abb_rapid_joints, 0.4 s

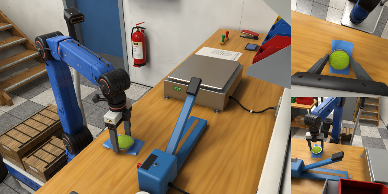R joints 15 -7 104 0 82 -23, 725 -196 882, 0 0 -100, -13 99 0, 89. Camera 1227 -770 1559, -47 71 -53, 85 52 -5
MoveAbsJ [15.4,-6.5,103.7,-0.1,82.5,-23.0], vmax, fine, tool0;
g_MoveTo 89.3;

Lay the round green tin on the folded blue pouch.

MoveAbsJ [15.0,-6.7,104.0,-0.1,82.3,-22.5], vmax, fine, tool0;
g_MoveTo 79.3;
